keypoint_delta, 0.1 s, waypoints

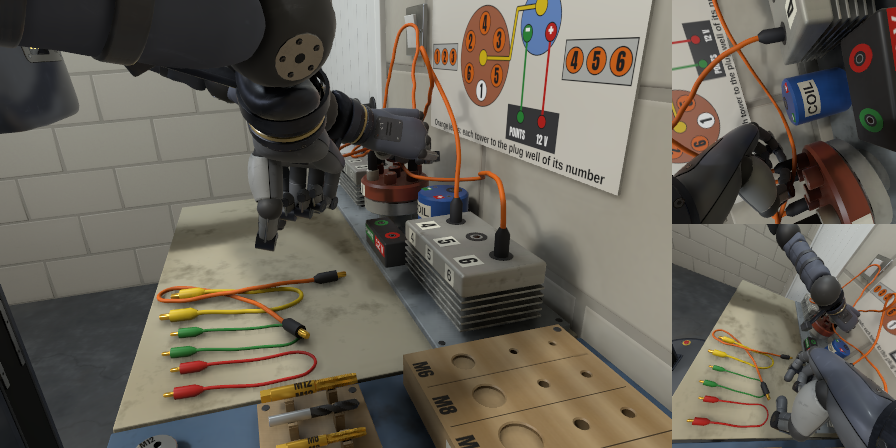R -70 176 408, -17 98 2, 13 0 99, 12, tips 17 28 106, 17 66 108, 7 43 74, -10 40 66, -21 39 60. L 121 191 751, 34 50 80, -92 1 39, 3, tips 17 -33 108, 18 -58 110, 7 -45 63, -10 -43 56, -22 -42 51. Base. Camera 321, -2 37 93, 100 6 0

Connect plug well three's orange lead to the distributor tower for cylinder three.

R500500501502500494503500503t500499500i500500500m500500499r500501500l500500500 L497509502502502498494502502t504476483i505524481m500501500r500500500l500500500 B500500500
